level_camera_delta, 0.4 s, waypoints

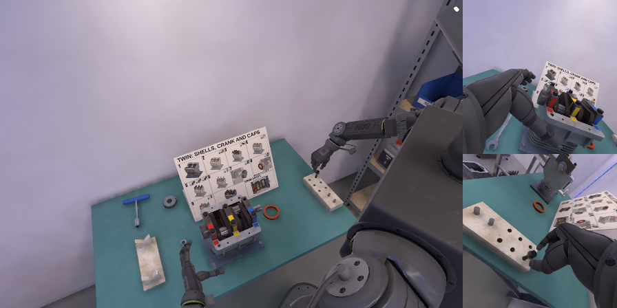R 363 886 747, 0 100 -1, -90 0 -43, 13, tips 13 21 104, 13 57 105, 5 36 62, -8 34 55, -18 33 50. L -106 749 303, 51 36 78, 78 20 -59, 81, tips 12 25 95, 18 -104 95, 3 -104 96, -10 -104 93, -24 -101 75. Base. Camera 976, -3 72 70, 100 4 0

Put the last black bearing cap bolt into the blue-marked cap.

R500511500500500500501t501500500i500500500m500500500r500500500l500500500 L500500500500500500500t501501499i500500500m500499500l500500501
